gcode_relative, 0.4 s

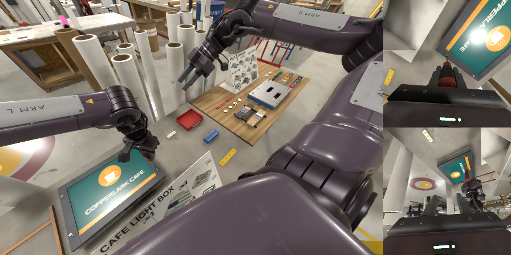R 511 -248 1310, 16 69 -71, -97 23 0, 47. L 427 -24 1096, 0 0 -100, 73 68 0, 29. Base. Head -32 50. Camera 122 -44 1577, 54 -34 -77, -53 -85 0

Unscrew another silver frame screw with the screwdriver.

T1 G91 G1 X0.1 Y0.0 Z0.0
T2 G91 G1 X0.6 Y-1.5 Z0.3 A-0.2 B-0.2 C-40.9 S0.3
